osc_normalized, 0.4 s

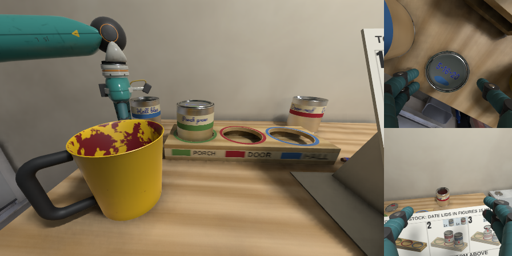R 498 -276 361, 88 33 -34, 35 -94 1, 112, tips 0 -65 145, 12 64 146, -12 64 147. L 432 387 53, 0 0 -100, -58 -81 1, 92, tips 0 55 146, 12 -54 147, -12 -54 147. Base. Head 28 22. Camera 190 44 214, 82 44 -37, 47 -88 0

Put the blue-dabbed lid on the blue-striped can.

[0.000, 0.000, 0.000, 0.000, 0.000, 0.000, -0.77, 0.000, 0.000, 0.000, 0.000, 0.000, 0.000, 0.000, 0.000, 0.000, -0.002, 0.003, -0.216, 0.000, 0.000, 0.000, -0.47, 0.000, 0.000, 0.000, 0.000, 0.000, 0.000, 0.000, 0.000, 0.000, 0.000, 0.000, 0.000, 0.000, 0.000]
